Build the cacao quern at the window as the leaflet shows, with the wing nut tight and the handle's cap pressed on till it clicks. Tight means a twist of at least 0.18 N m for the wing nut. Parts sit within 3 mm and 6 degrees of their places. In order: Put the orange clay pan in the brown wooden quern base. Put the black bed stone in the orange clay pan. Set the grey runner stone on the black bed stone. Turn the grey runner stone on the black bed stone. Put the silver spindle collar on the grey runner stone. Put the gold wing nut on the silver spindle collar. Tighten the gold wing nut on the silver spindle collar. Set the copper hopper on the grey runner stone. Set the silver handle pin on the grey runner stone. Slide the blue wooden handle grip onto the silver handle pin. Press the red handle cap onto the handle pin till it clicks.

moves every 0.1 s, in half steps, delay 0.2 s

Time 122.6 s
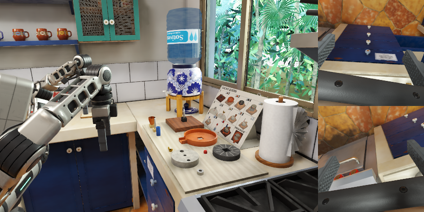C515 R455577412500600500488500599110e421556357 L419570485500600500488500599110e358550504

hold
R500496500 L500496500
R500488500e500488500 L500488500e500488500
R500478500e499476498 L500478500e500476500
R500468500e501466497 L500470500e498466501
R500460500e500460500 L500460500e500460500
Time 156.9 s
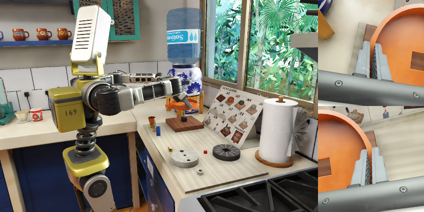C515 R549595568562577517527500404005e515546487 L537595612562577517527500404006e430551602

hold
R501508497 L500506500
R501516497 L500516500
R501526497 L498526501
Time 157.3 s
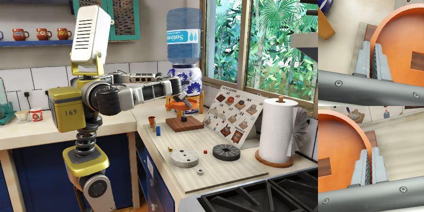C515 R549595569562577517527500404005e515546487 L536595612562577518528500404006e430551602

R499532498e500510500 L498532501
R499536498 L498536501e502512499
R500536500 L498538501
R500536500 L498536501
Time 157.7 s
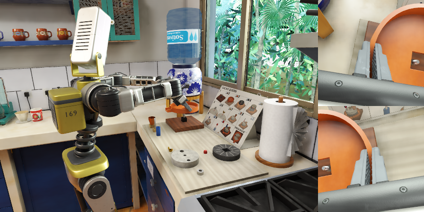C515 R549602569562577517527500404005e515549487 L536602612562577517527500404006e430554602

R499540498 L497540499
R501528497 L499528498
R500520496 L497520499
R499510498
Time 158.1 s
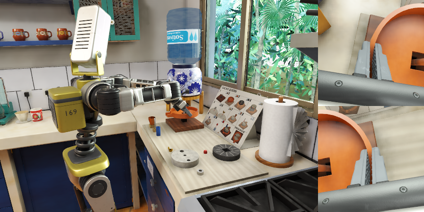C515 R549610569562577517527499404005e514552489 L536610612562577517528500404006e431557602

hold
R501498497
hold
L499498498
R501500497 L500500500
R501502497 L500502500
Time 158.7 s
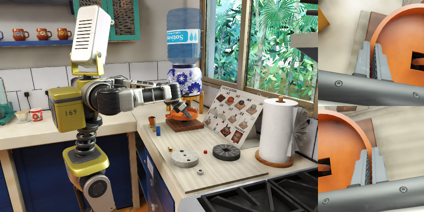C515 R549612569562577517527500404005e514554489 L536612612561577518528500404006e431558602

R500504500 L500504500
R500506500 L500506500
R499508498 L500508500
R499510498 L497508499
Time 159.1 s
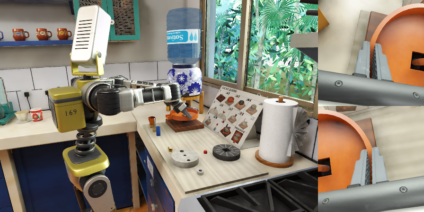C515 R549613569562577517527500404005e514554489 L536613612562577518528500404006e431559601

R499510498 L497508499
R499508498 L499508498
R499508498 L499508498
R500508500 L500510500
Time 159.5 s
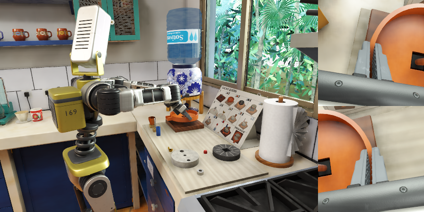C515 R549615569562577517527500404005e513555489 L536615612562577518528500404006e432560601

R500508500 L500508500
R500508500 L499508498
R500510500 L499508498
R500508500 L500508500
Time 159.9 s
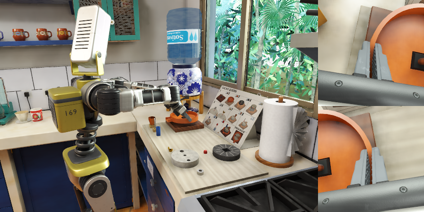C515 R549617569562577517527499404005e513557489 L536617612562577518528500404006e432561601

R500508500 L500508500
R500510500 L500508500
R500508500 L500508500
R499508498 L500506500
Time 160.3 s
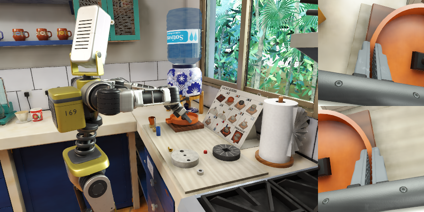C515 R549620569562577517527500404005e513558490 L536620612562577518528500404006e432562600

R500508500 L500508500
R500508500 L498508501
R500494500 L497494499
hold
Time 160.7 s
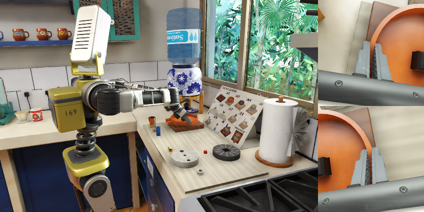C515 R549621569561577517527500404005e512559490 L536622612562577518527500404006e432563600

R500494500 L500494500
hold
hold
hold
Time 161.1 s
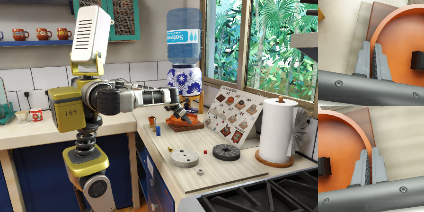C515 R549621569561577517527500404005e513559490 L536621612562577518527500404006e432563600

L498498501
R500498500 L498500501
R500500500 L498502501
R499502498 L498502501
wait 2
L498500501
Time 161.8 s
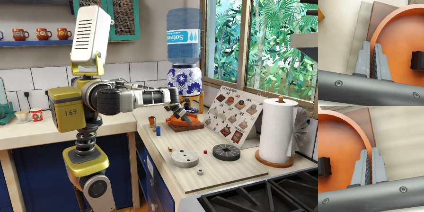C515 R549621569561577517527500404005e512559490 L536621612562577518527500404006e432563600

hold
hold
R502502499502498499525 L498502501500500500524
hold
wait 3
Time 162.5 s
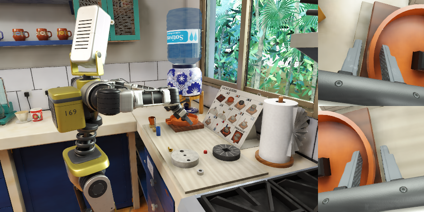C515 R549621569561577518527500404030e513559490 L536622613562577518528500404030e432563600

hold
R500494500 L499496498
R498486501 L499486498
R497474499 L500472500
R497462499 L501460502
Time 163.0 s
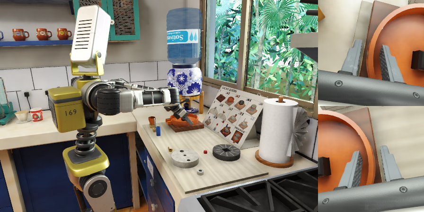C515 R549621569562577518528500404030e513559489 L536622612562577517527500404030e432563600

R500454500 L501454502
R500454500 L502452499
R502452499 L502452499
R500450500 L501452497
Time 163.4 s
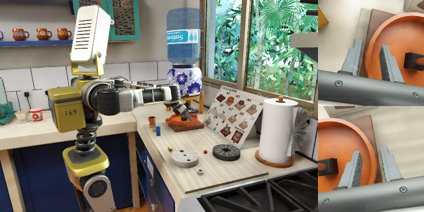C515 R548614568562577518528500404030e514555488 L536613613562577518527500404030e431559601

R500450500 L499452498
R502454499 L499450498
R502460499 L499458498
R500470500 L500470500
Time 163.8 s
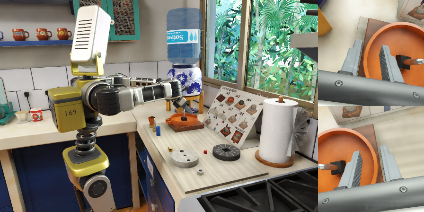C515 R548603568561577518528500404030e515549487 L536603612562577518527500404030e430555602

R500482500 L499484503
R501492502 L501492502
hold
hold
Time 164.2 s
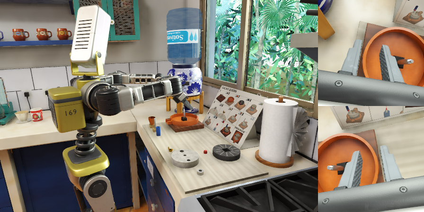C515 R549596568561577518528500404030e515546487 L536596612562577518527500404030e430552603

hold
B500500496
B500500485
B500500470
R503496496 L503496496 B500500456
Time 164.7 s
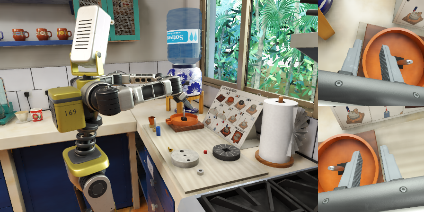C515 R549596568562577518527500404030e515546486 L537595612562577517527500404030e431551602

R502496495500502500500 B500500445
L501498497 B500500436
R500500500 L501500497 B500500432
B500500432
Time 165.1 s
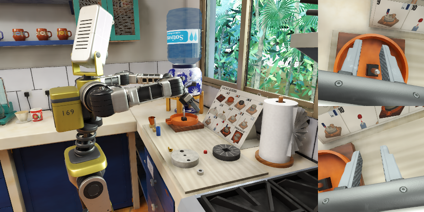C515 R560595546564577508512500401030e514545468 L555595591564577508512500401030e451551597

B500500435
B500500442
B500500453
L499500503 B500500466
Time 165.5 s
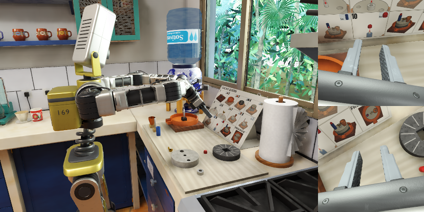C515 R569595518564577496493500400030e510545452 L572595563564577496494500400030e469551589

L498500505 B500500481
R499500503
R500504504 L497504504
hold
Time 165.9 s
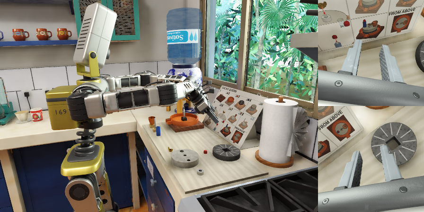C515 R572595500563577489482500402030e505545442 L579595545563577489483500402030e480551583

hold
L502500499
hold
hold
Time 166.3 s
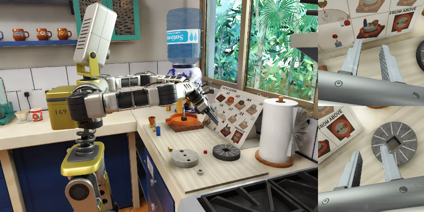C515 R572596501563577489482500402030e506546442 L579595546563577489483500401030e479551583

R505502491500498500500 L498502492500498500500
R508506480500494500500 L498506483500494500500
R512512470500490500500 L497512472500490500500
R517518463500488500500 L497518466500488500500
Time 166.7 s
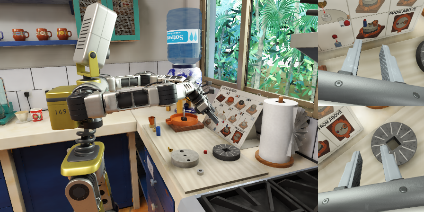C515 R572596500563577489483500401030e506546441 L579596545563577489483500401030e480551583

R518524460500486500500 L497522462500486500500
R517526458500486500500 L497522462500486500500
R516524456500486500500 L495522462500486500500
R517522458500486500500 L494522465500486500500
